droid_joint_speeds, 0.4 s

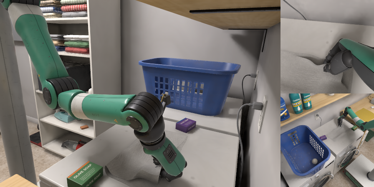R joints 12 31 70 25 -99 10, 681 10 34, -48 51 -71, 83 0 -56, 0, tips 21 47 154, 30 67 156, 5 63 156. Camera 866 -482 425, -45 84 -29, 88 48 2

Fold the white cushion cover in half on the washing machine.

[0.01, 0.01, -0.01, 0.00, 0.00, -0.01, 1.00, -0.001, -0.017, 0.006, 0.000, 0.016, 0.007, 0.000, 0.017, 0.005]
